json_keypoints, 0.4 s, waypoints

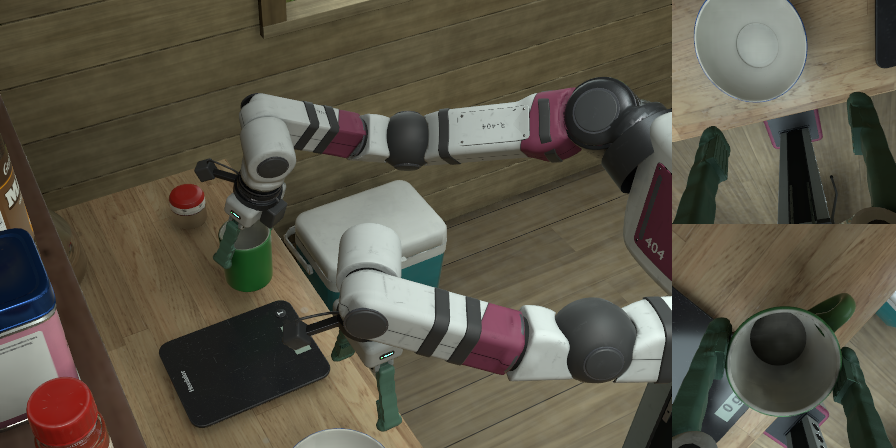R 529 -449 1039, 13 -27 -96, -89 -46 1, 85. L 522 -81 1105, 0 0 -100, 0 -100 0, 100. Camera 848 470 1962, -34 -65 -68, -89 46 0
{"right": {"points": [513.5, -416.7, 1153.2, 575.3, -424.7, 1038.1, 482.2, -472.4, 1038.9]}, "left": {"points": [521.9, -81.3, 1225.3, 521.6, -141.3, 1105.3, 521.6, -21.3, 1105.3]}}

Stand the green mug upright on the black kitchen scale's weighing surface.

{"right": {"points": [564.3, -339.7, 1150.4, 618.4, -324.8, 1036.0, 569.2, -395.3, 1035.8]}, "left": {"points": [521.7, -81.1, 1225.3, 521.4, -141.2, 1105.4, 521.4, -21.2, 1105.3]}}
